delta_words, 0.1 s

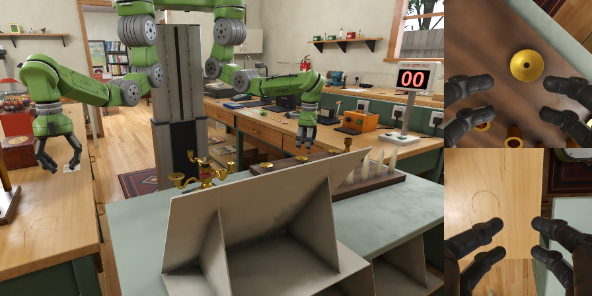R -461 291 713, 0 100 0, 89 0 45, 29, tips 18 -23 147, 18 22 147, -18 22 147, -18 -22 147. L 325 362 1019, -1 100 0, 46 1 89, 46, tips 18 31 131, 18 -31 130, -18 -31 130, -18 31 130. Base. Camera 1321, -1 33 94, 100 2 0

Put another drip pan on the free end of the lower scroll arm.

R right 0 tipaway 0 open 1t500500499i500500500m500500500r500500500 L right 47 down 11 away 28 cw 1 tipright 1 open 1t500500500i500500500m500500500r500500500 B500500500
